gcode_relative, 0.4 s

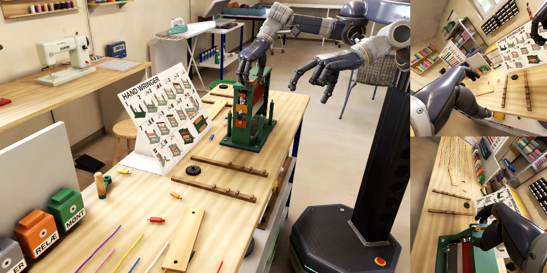R 578 100 266, 4 2 -100, 87 49 4, 42, tips 14 19 124, 24 75 125, 6 76 125, -10 41 61, -22 40 55. L 490 363 316, 42 0 -91, -91 0 -42, 86, tips 15 4 124, 24 -97 125, 6 -98 126, -10 -40 66, -21 -39 59. Base. Camera 847 1120 600, -9 -88 -47, -99 11 0

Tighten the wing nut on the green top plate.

T1 G91 G1 X0.1 Y-0.7 Z2.2 A0.0 B0.0 C0.0 S43.0
T1 M100 (index) -1.0 -0.1 0.0
T1 M100 (ring) 0.1 0.2 3.0
T1 M100 (little) 0.6 0.3 2.7
T2 G91 G1 X0.0 Y0.0 Z0.0 A0.0 B0.0 C0.0 S86.1
